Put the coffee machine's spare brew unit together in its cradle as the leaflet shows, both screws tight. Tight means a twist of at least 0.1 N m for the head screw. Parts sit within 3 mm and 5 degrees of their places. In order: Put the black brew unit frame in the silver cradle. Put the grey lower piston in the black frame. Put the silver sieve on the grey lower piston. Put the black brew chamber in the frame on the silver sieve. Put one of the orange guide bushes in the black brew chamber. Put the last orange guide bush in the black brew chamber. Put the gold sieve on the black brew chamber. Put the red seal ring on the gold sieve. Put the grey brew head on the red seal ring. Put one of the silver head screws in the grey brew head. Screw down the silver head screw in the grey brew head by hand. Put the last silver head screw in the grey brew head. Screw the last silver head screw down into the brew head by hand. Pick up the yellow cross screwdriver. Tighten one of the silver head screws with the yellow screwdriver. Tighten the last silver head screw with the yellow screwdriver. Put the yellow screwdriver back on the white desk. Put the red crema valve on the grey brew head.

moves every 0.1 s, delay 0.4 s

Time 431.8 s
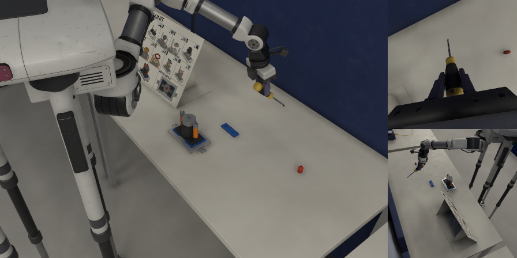C542 R560704527520597511549500413033e466615538

R475486490492485506500e484524512
R483490493494490504500e488517508
R491494496496495502500e494509504
Re497504502
hold
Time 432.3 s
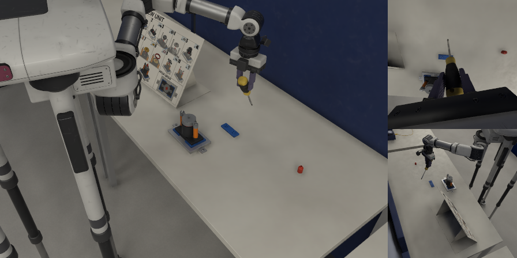C542 R542695521499600498583500445033e456626545

R500500500500500500500
hold
B499501500
B494508500
B486517500
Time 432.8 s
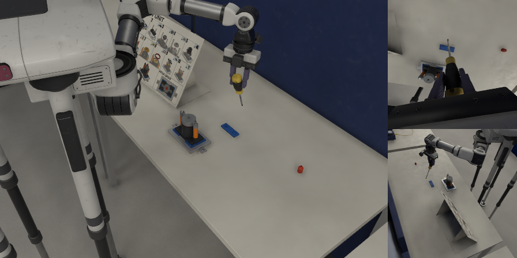C542 R537692519495600492588500453033e453631547

B478527500
B473533500
B472536500
B473534500
B478528500
B485519500
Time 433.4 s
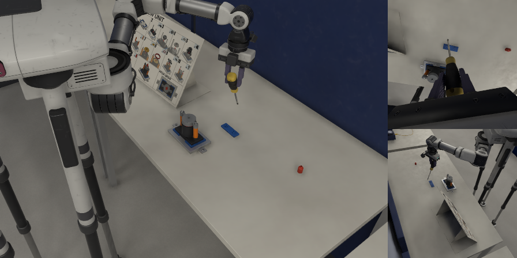C542 R531693523495600492588501453033e447631551

hold
hold
hold
hold
hold
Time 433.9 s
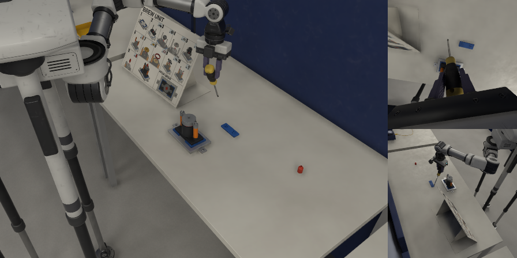C542 R514692534496600492588500453033e430631562

hold
hold
hold
R492495497498495501500
R485490494495489502500e486507503
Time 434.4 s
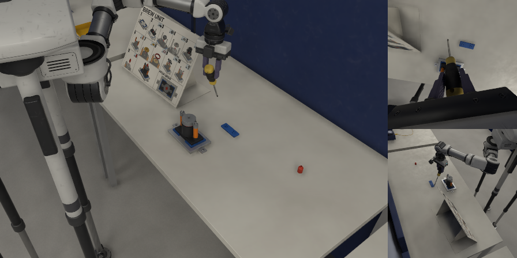C542 R514692534495600492588500453033e430631562

R477486489490481504500e477515506
R472485487486475504500e470513504
R471483487484471504500e461507501
R471482487483470502500
R473484488483471501500
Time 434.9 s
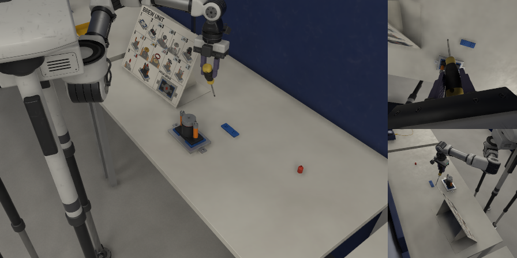C542 R512691533495599489591500459033e427631562

R475487489485473500500
R478490491487478499500
R481494492490483498500
R486500495493489498500
R492505497496493499500
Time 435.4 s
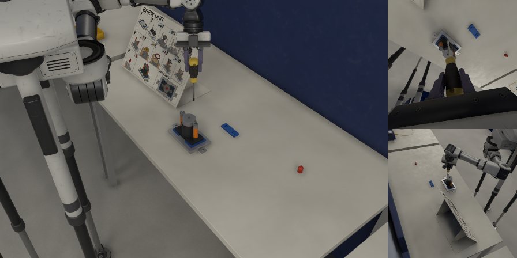C542 R498683527502593462600500505033e408636563

R497508498
R499508499
R499505500
R500503501
hold
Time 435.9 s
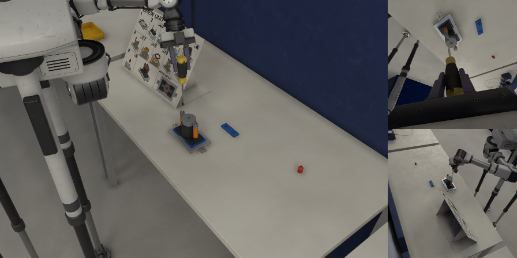C542 R490681523516586451595500532033e390640559

hold
hold
R499502501
R499504501
R499505501
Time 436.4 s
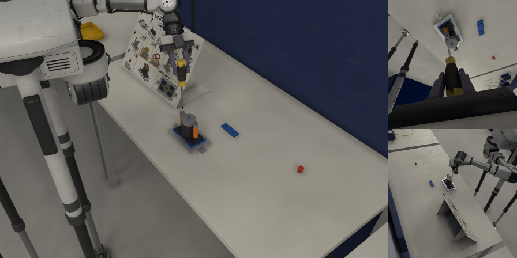C542 R489684523516585451595501533033e390641559

R500504501
R500503501
R500501501
R500500501
hold
hold
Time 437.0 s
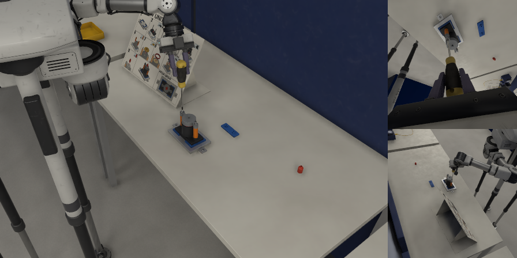C542 R489685524516585451595501533033e390642559

R500501500
R499501499
R499502499
R500502500
R500503500
hold
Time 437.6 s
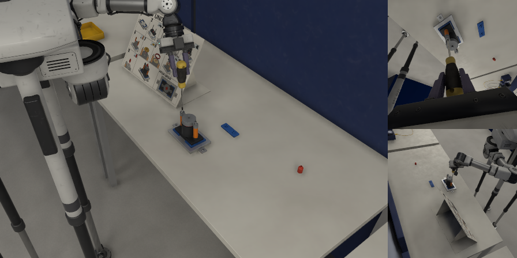C542 R489686524516585451595501533033e390642559

R500501500
hold
hold
R500501500500507500500
R500501500500515500500
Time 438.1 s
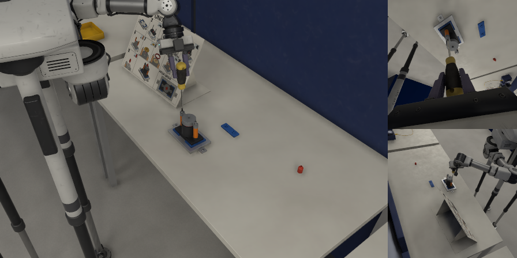C542 R489687524516585451595501533033e389643559

R500501500500520500500
R500501500501521500500
R500500500501521500500
R500500500500521500500
R500500500500520499500
R500500500500520499500e522508506
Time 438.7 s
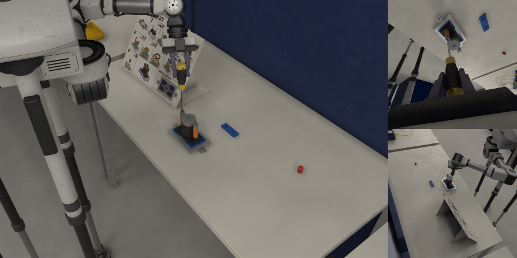C542 R489687524506585448599501513033e395644561

R500500500500520499500
R501500500500519500500
R501500500500513500500
hold
hold
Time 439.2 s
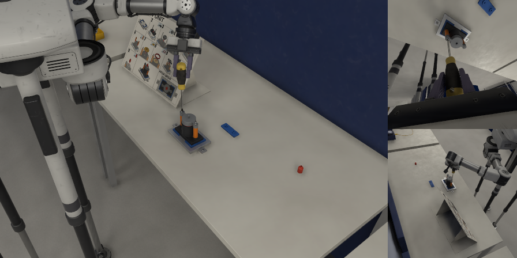C542 R489687524488586450597501477033e406646565

R500502500500508499500
R500503500500516499500e514495501
R501503500500521500500e520479498
R501503500500521499500e516473496
R500503500500521499500
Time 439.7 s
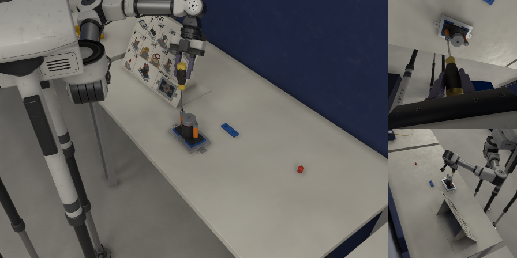C542 R489687524480585452593501462033e412648566

R500503500500519499500e516494499
R501503500500513499500
hold
hold
R500503500500508499500e504489497
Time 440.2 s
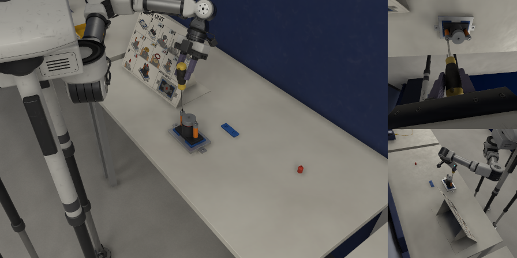C542 R489687524465585462574501433033e421640565

R500503500500516499500e512484495
R501503499501520499500
R501503499500520499500
R501503500500521499500e515497498
R500503500500520499500e512487495
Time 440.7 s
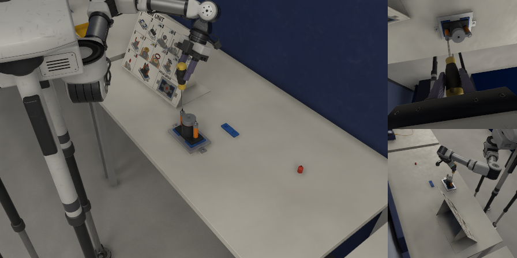C542 R489687524459585467563500422033e424638565

R500503500500513499500
R500503500500506499500
Re500498499
hold
hold
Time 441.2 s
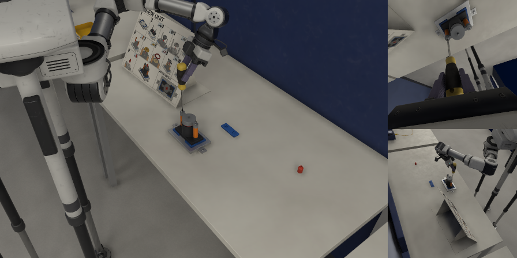C542 R489687524451585483534501406033e432633563

hold
R500503500500508499500
R500503500500516499500
R500503500500521499500
R501503500500521499500
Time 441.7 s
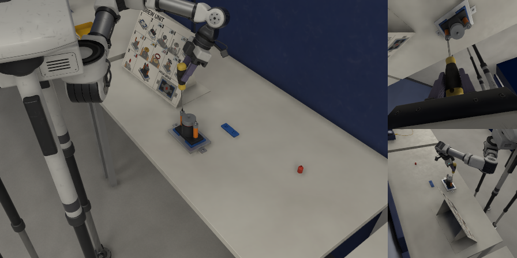C542 R489687524450585484531501405033e433631562

R501503500500522499500e509490495
R500504499500520499500e507485493
R500504499500514499500e504489495
hold
hold
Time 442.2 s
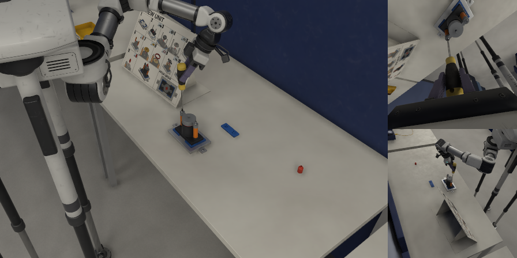C542 R489687524448585498504501400033e437632561

hold
R500503500499494499500
R500503501499488499500
R500501501499489499500
R500499500500493499500
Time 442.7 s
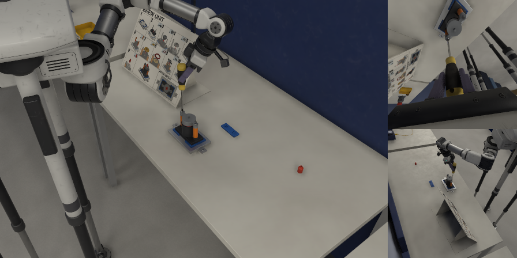C542 R489687524448585507489501401033e439627559

R500494499
R500487499
R501482498500497500500
R503481495500494500500
R506483491500489500500
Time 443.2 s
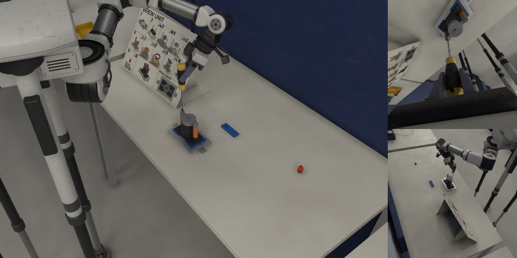C542 R489687524448585499502501400033e437627560

R510486486500484500500
R512490482500480500500
R514493479500477500500e507501499
R516496478500475500500e507509503
R518499478499474500500e507509503
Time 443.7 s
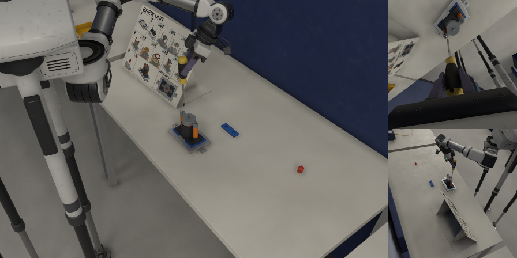C542 R491679521449586494513501401033e437623558

R517504481499477500500e507510503
R513509484499482500500e505516506
R508512489500489500500e503516506
R504512495500494500500
R501510498
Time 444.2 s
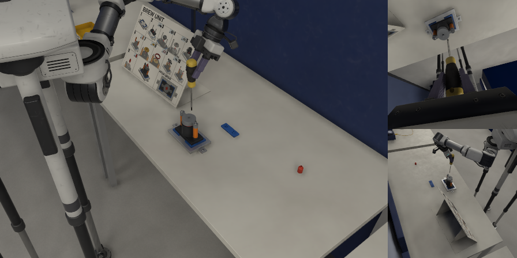C542 R498677511455586474551501414033e440623557

R500507499
R500505500
R500504500
hold
hold
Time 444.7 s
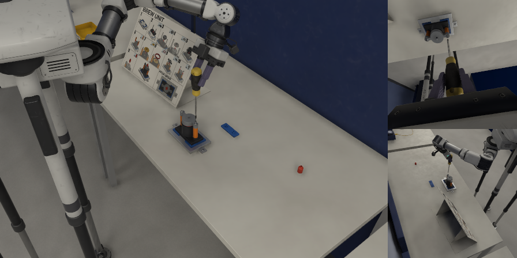C542 R501682507459585468563501423033e441629559

hold
R500502500
R500505500
R500507500
R500506500
R500504500
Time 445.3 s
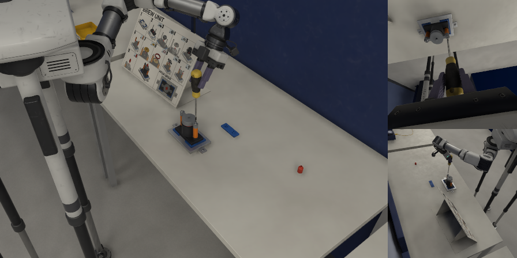C542 R501683507460586468563501422033e441629560

hold
hold
hold
R500501500
hold
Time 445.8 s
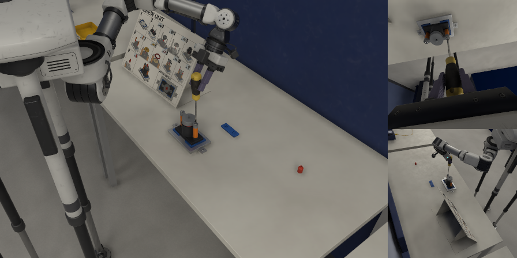C542 R501686507459585468563501422033e442630560

R500503500
R500503500
R500503500
R500502500
R500502500
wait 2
